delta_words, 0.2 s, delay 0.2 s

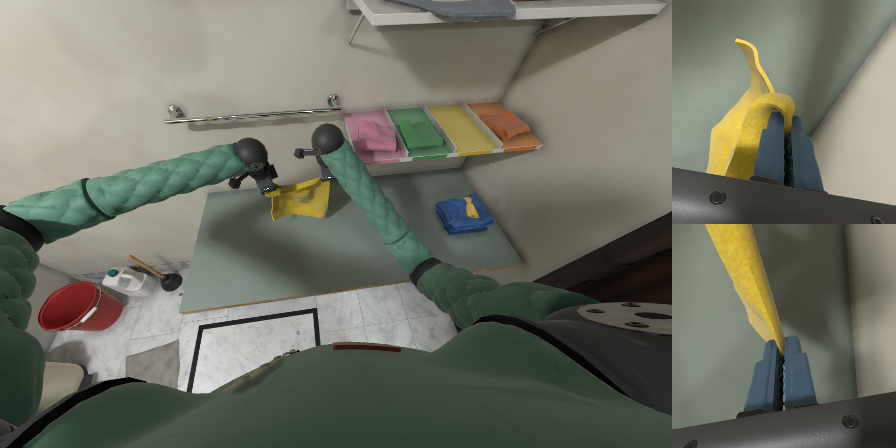R -35 562 602, -6 94 34, -14 -35 93, 4. L -237 585 569, -4 94 33, -39 -32 87, 3. Base. Head -9 54. Camera 1602, 0 82 58, 100 0 0

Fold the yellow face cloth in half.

R right 2 away 1 tipaway 0 close 2 L left 4 up 1 ccw 16 tipright 5 close 2 B500500500 E500499
